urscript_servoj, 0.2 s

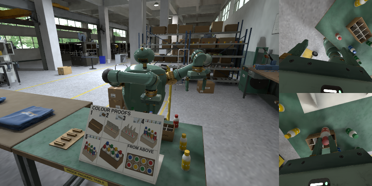R joints 121 14 -102 76 -104 107 -125, 551 -57 1041, 1 0 -100, -49 -87 -1, 22. L joints 149 51 -115 103 163 -121 89, 447 274 1147, 0 0 -100, 0 -100 0, 110. Torso joints 267. Base. Camera 1319 -252 1432, -94 16 -31, 17 99 -1
servoj([2.1082, 0.2497, -1.7820, 1.3247, -1.8092, 1.8626, -2.1894]) # right
rq_move(205) # right
servoj([2.6074, 0.8859, -2.0100, 1.7974, 2.8505, -2.1135, 1.5558]) # left
rq_move(0) # left
set_torso([0.267])
set_base([0.000, 0.000, 0.0000])

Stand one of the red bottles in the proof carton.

servoj([2.1163, 0.2999, -1.7455, 1.4964, -1.8155, 1.8584, -2.0608]) # right
rq_move(216) # right
servoj([2.6107, 0.8852, -2.0103, 1.7962, 2.8534, -2.1159, 1.5568]) # left
set_torso([0.266])
